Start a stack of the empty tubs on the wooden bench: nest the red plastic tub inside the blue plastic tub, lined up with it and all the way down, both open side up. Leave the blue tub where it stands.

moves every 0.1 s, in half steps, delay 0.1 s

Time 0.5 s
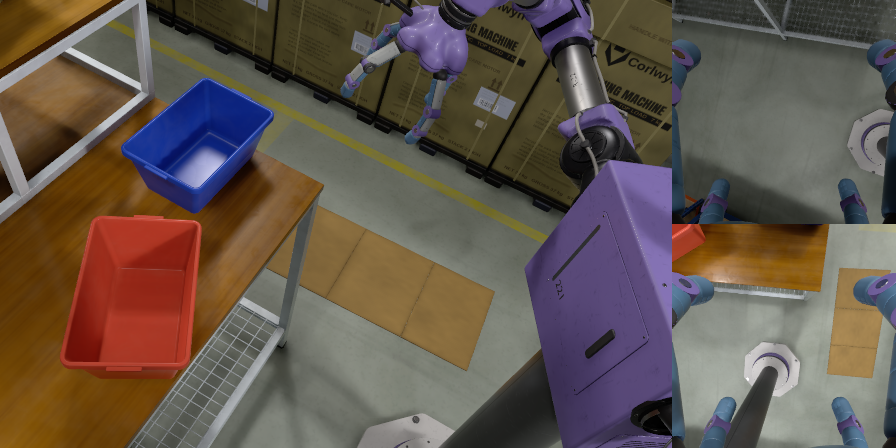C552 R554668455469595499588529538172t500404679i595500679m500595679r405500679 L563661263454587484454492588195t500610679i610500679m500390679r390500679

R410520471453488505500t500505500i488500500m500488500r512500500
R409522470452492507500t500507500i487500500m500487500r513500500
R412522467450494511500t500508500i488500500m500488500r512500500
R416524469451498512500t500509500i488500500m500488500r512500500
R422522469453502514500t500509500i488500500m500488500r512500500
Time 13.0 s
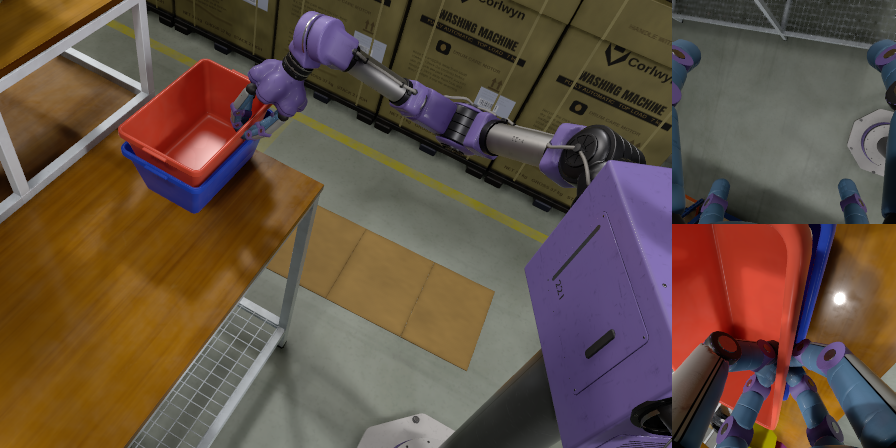C552 R489726480453587489541511410004t500486676i508502677m497510679r488496676 L563661263454587484454492588195t500610679i610500679m500390679r390500679

R501516501
hold
hold
hold
Rt500516489r532515474
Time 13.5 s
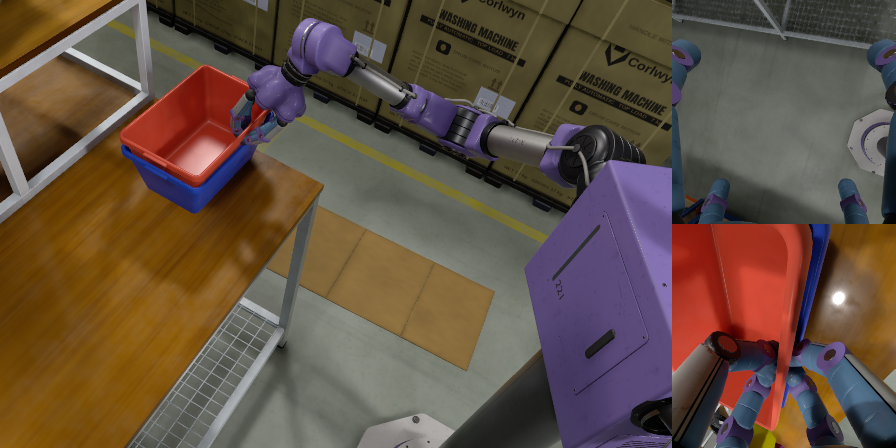C552 R490729480453587488541510410004t500486676i508502677m497510679r488496676 L563661263454587484454492588195t500610679i610500679m500390679r390500679

hold
R499498499500500500500t500508495i480499487m501478486r519506488
R499494499t500500501i499500500m500499500r501500500
R500492500t500498500i502500500m500502500r498500500
R501490501t500497499i504500499m500503499r497501499
R504484502t500490500i515499500m501514499r489502500
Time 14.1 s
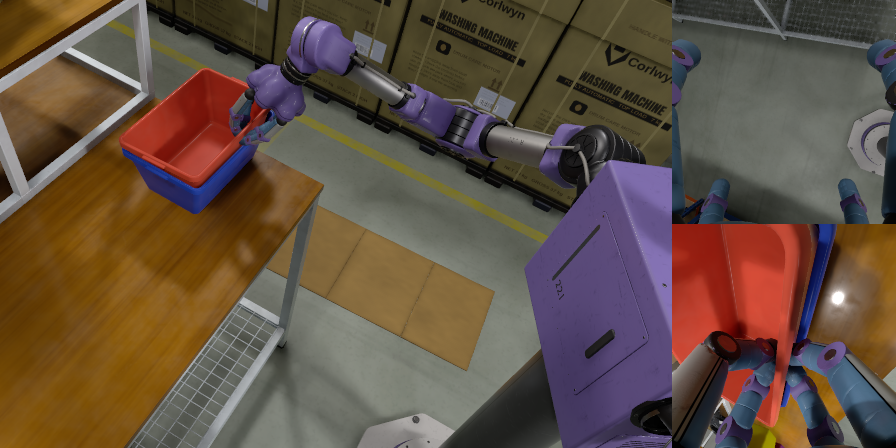C552 R489728480453588488541510409009t500484677i510502678m497513681r486495677 L563661263454587484454492588195t500610679i610500679m500390679r390500679

R508474500t500477502i526498501m502526498r473504501
R517456503t500470502i533498502m502537497r463505501
R522436506t500480501i527498500m501528498r476503501
R527424508i515499500m501513500r490501501
R528420507i505500500m500501501
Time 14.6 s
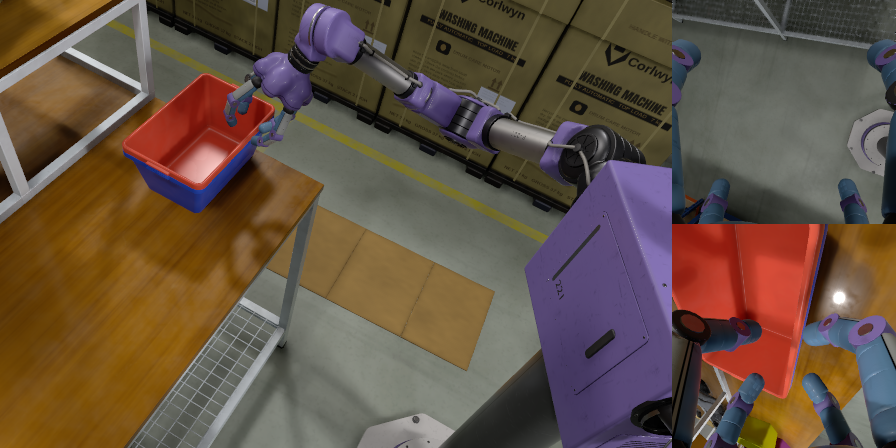C552 R493719481453587489541511409073t500454679i543500679m500547677r453500678 L563661263454587484454492588195t500610679i610500679m500390679r390500679

R529422508
R528426507m500498501
R524438505
R517452503
R510472505
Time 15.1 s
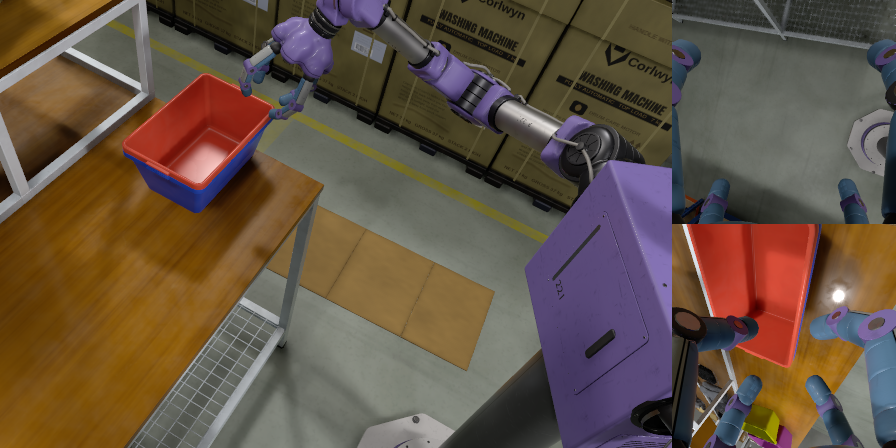C552 R500699482452587489541511409076t500453679i548500679m500548679r452500678 L563661262454587484454492588195t500610679i610500679m500390679r390500679

hold
hold
hold
R500500500
hold
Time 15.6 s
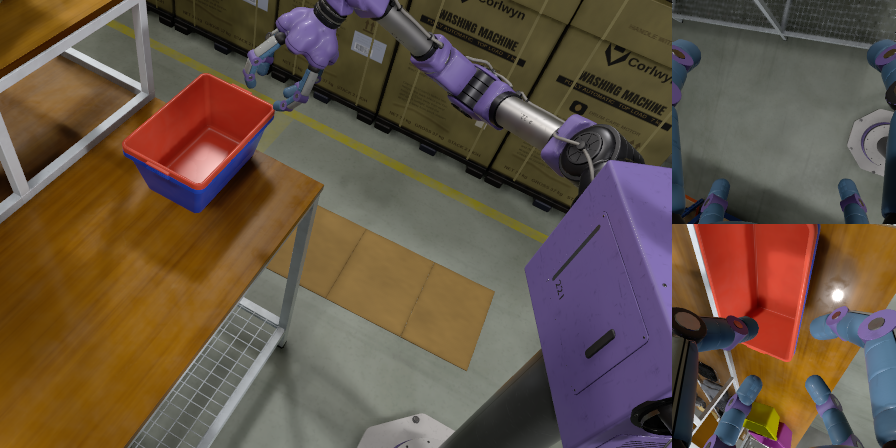C552 R501695483453587488541510409076t500453679i548500679m500548679r452500678 L563661263454587484454492588195t500610679i610500679m500390679r390500679

hold
hold
hold
hold
hold
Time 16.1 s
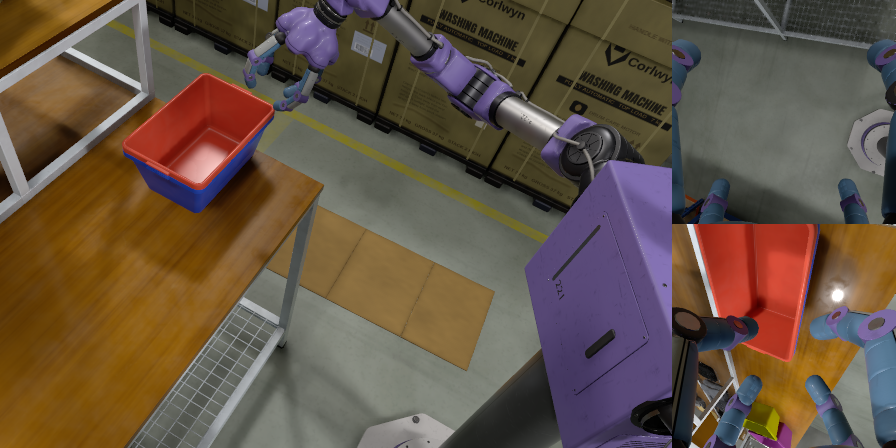C552 R501695483453587488541510410076t500453679i548500679m500548679r452500678 L563661263454587484454492588195t500610679i610500679m500390679r390500679

done
